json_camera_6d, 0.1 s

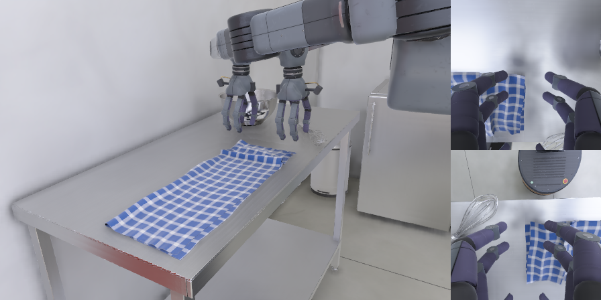R 228 -62 1196, 9 94 34, -53 33 -78, 69, tips 22 -44 176, 22 44 176, -22 45 176, -22 -44 176. L 55 -96 1305, 1 92 39, 53 -34 78, 69, tips 22 44 176, 22 -44 176, -22 -45 176, -22 45 176. Camera 453, -4 -93 -35
{"right": {"position": [0.228, -0.062, 1.196], "rotation": [0.841, 0.110, -0.529, -0.533, 0.335, -0.777], "gripper": 0.069, "thumb": [0.022, -0.044, 0.176], "index": [0.022, 0.044, 0.176], "middle": [-0.022, 0.045, 0.176], "ring": [-0.022, -0.044, 0.176]}, "left": {"position": [0.055, -0.096, 1.305], "rotation": [-0.847, -0.201, 0.492, 0.531, -0.338, 0.777], "gripper": 0.069, "thumb": [0.022, 0.044, 0.176], "index": [0.022, -0.044, 0.176], "middle": [-0.022, -0.045, 0.176], "ring": [-0.022, 0.045, 0.176]}}

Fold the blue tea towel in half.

{"right": {"position": [0.224, -0.058, 1.188], "rotation": [0.841, 0.110, -0.529, -0.533, 0.335, -0.777], "gripper": 0.097, "thumb": [0.022, -0.061, 0.176], "index": [0.022, 0.061, 0.176], "middle": [-0.022, 0.061, 0.176], "ring": [-0.022, -0.061, 0.176]}, "left": {"position": [0.050, -0.091, 1.298], "rotation": [-0.847, -0.201, 0.492, 0.531, -0.338, 0.777], "gripper": 0.098, "thumb": [0.022, 0.061, 0.176], "index": [0.022, -0.061, 0.176], "middle": [-0.022, -0.061, 0.176], "ring": [-0.022, 0.062, 0.176]}}
